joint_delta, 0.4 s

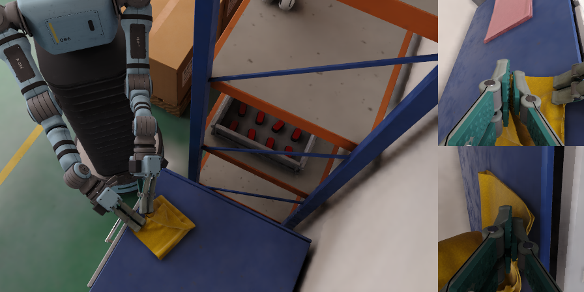R joints 64 -12 26 37 -37 42, 709 21 1128, 72 55 -43, -34 -26 -90, 0. L joints 53 -14 72 3 -59 -54, 696 56 1231, 89 -27 -37, -46 -63 -63, 2. Torso joints 484. Camera 1025 68 2367, -36 21 -91, 33 94 8

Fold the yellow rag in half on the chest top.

R508501480509507490500 L532518410584511310498
